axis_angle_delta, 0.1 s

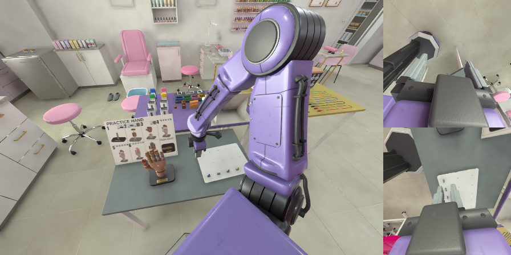R 367 -324 248, 0 1 -100, 88 -48 0, 19. L 298 439 369, 0 0 -100, 99 12 0, 94. Head -42 45. Camera 111 -54 801, 53 -47 -71, -67 -74 0

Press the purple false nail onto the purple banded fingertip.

right position: -3.1 -4.2 -3.6; rotation: -0.72 0.69 -0.08 0.6
left position: 0.0 0.0 0.0; rotation: 0.64 0.02 -0.77 0.1
